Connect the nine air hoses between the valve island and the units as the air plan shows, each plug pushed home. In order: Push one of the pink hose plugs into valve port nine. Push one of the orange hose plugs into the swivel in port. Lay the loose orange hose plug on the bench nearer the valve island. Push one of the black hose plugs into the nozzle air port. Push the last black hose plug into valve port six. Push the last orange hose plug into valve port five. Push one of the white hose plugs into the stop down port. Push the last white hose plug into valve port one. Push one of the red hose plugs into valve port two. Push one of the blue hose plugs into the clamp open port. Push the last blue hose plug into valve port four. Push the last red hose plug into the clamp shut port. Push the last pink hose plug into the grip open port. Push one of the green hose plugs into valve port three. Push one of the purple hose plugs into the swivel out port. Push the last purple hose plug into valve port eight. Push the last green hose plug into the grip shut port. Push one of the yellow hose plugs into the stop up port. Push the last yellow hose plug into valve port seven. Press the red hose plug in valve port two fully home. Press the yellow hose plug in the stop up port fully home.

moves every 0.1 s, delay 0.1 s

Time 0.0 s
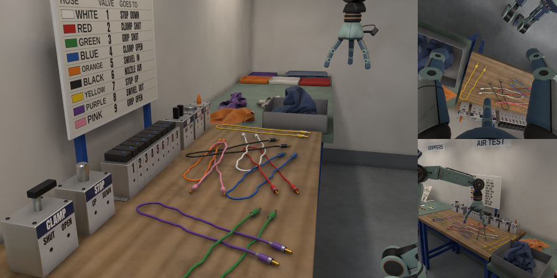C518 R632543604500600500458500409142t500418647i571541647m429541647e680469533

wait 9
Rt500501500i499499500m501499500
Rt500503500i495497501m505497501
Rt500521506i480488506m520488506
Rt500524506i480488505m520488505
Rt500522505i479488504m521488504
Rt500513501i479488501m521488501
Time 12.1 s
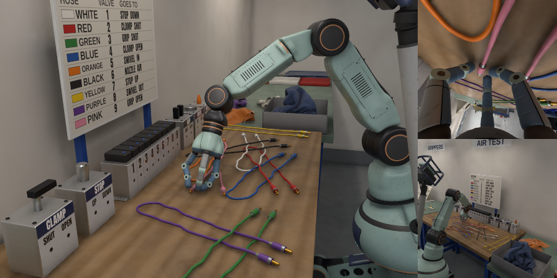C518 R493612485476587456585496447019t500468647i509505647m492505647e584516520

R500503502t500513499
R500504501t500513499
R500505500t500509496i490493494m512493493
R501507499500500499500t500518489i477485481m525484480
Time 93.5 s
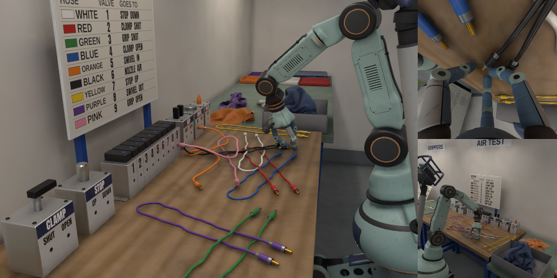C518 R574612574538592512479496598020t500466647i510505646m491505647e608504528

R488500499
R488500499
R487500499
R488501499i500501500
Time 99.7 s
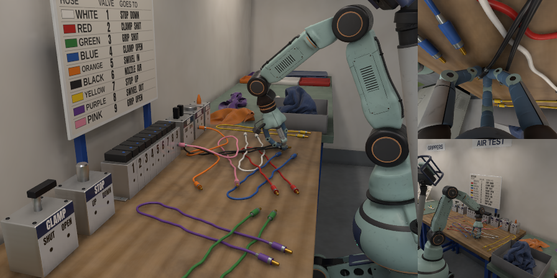C518 R567613573536593510479498598005t500481646i505504646m495503646e605506530

R498485517501494499500t500528484i469481471m531482471
R487480526501485498500t500522489i474484479m525485479
R476481535502477496500i475485480m524485480
R470484540502473495500i474484479m526484479
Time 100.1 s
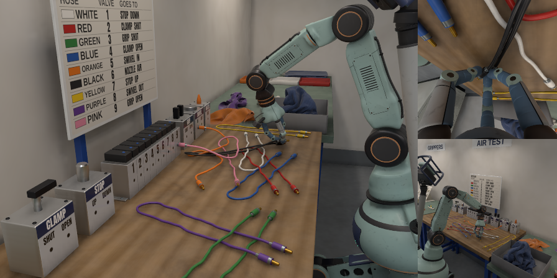C518 R563606583536592517463497593005t500481646i505504646m495503646e603507531

R467488541503471495500t500525487i471483475m528483476
R466490542504470496500t500527485i469481472m530482472
R465492542504469496500t500528484i469481471m531482471
R465494542504469496500t500527485i469481472m530482472
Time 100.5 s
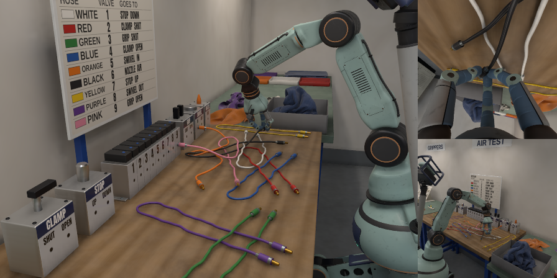C518 R549601601531588535428498569005t500481646i505504646m495504646e595511537

R465495543505470497500t500526486i470482473m529482473
R466495544505471498500m529482474
R467496544505472498500t500525486i471482474
R468497545505474499500
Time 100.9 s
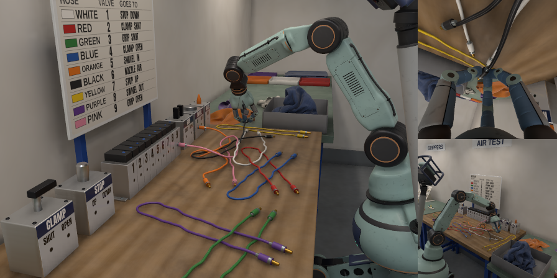C518 R533598620517585550405500532005t500481646i505504646m495504646e589517543

R469498548505476500500i471482475m528483475
R474500550504481500500t500525487
R479501548503486500500
R487502532501486501500
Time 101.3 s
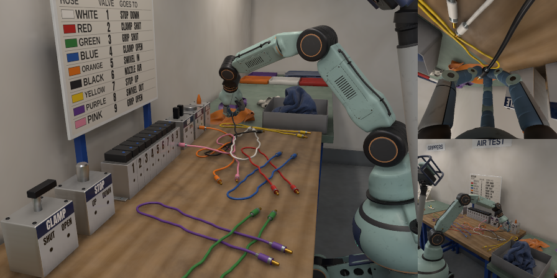C518 R521598641501582557400501501005t500481646i505504646m495504646e583525553

R494502514499483501500t500524487i472483475m527483476
R498500500498479501500i472483476
R498500496497476500500m527484477
R498501495497477499500
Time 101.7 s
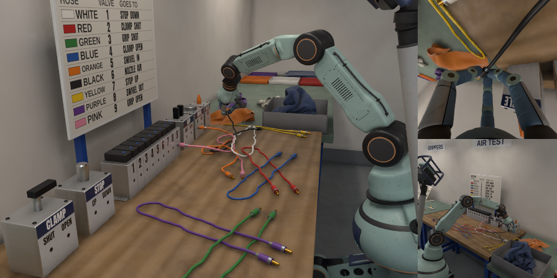C518 R517598646486583554404500474005t500481646i505504646m495504646e587523554

R498501495497477499500i473483477
R499502496497478499500t500523488m526484477
R499502496497478499500
R498502495497477498500
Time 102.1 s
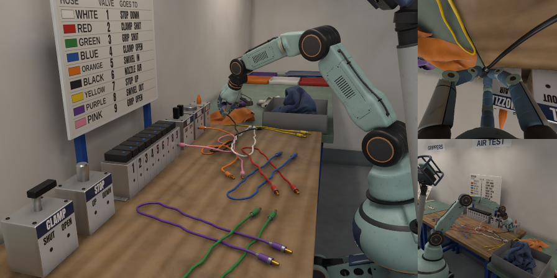C518 R516599644471586543418500443005t500481646i505504646m495504646e590521555

R498502495497476497500
R497504495497474497500m526484478
R496505495497471496500
R495506495498472496500
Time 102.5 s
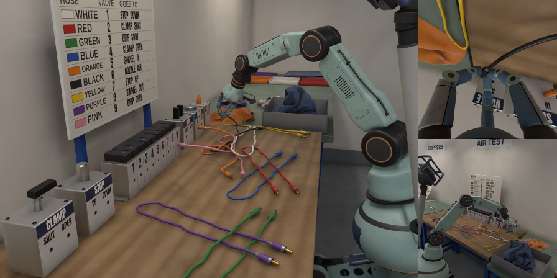C518 R515600641462589526444500417005t500481646i505504646m495504646e590523559

R495507495498476497500
R496506497499485498500t500521490i476485481m524486481
R497504499t500522489i475484479m525485479
R498502499t500520490i477485482m523486482
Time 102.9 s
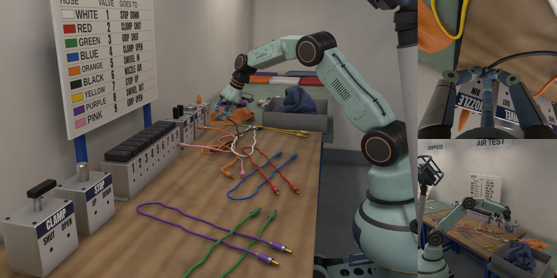C518 R513603639460591513470500405005t500481646i505505646m495503646e588527563

Rt500521489i475484480m525485480
Rt500522488i474483478m526485478
Rm526485479
Rt500522489i475484479m525485479
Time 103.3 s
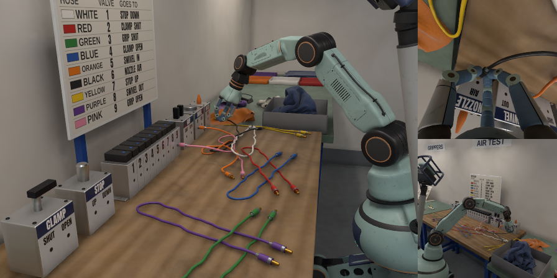C518 R512603638460591513470500405005t500481646i505505646m495503646e588527563

R500500500500499500500
hold
Rt500521489
Ri476484480m525485480
R496499500500497502500
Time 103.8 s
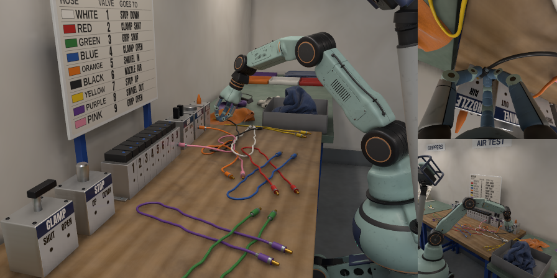C518 R512603638460591513471500404005t500481646i505505646m495503646e588527563

R492498500501495503500
R492499500501495502500t500519491i478486483m522487483
R492499500501497502500t500520490i477485481m524486481
R494500501500498501500t500521489i476484480m525485480
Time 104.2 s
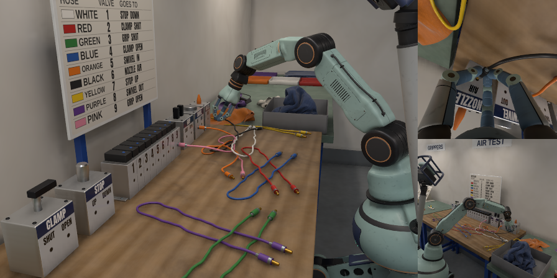C518 R509603638456589511476500403005t500481646i505505646m495503646e588528564

R495501501
R496502501
R496502500
R496501501
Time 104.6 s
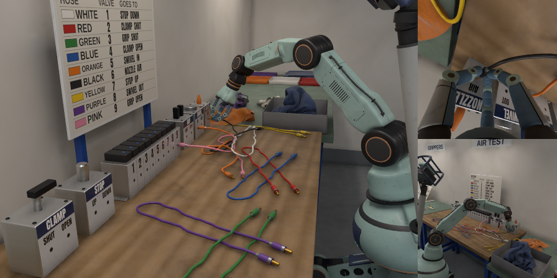C518 R507603638456589510477500403005t500481646i505505646m495503646e587530565

R496500501
R497500501
hold
hold
